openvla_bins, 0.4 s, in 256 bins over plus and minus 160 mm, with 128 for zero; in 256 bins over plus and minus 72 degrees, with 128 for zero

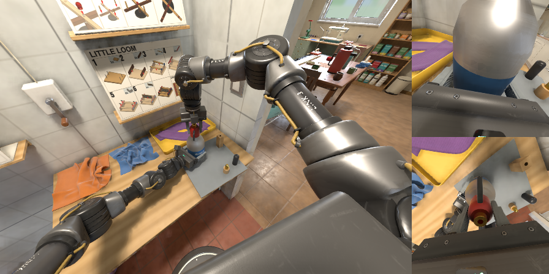R -55 -33 670, 0 71 70, 98 -14 13, 47. L -47 71 787, 64 -41 65, 76 46 -46, 92. Base. Head -22 45. Camera 669, 0 -71 -70

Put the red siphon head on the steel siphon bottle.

128 126 127 128 129 127 152 128 128 128 128 128 128 185 128 128 128 128 128
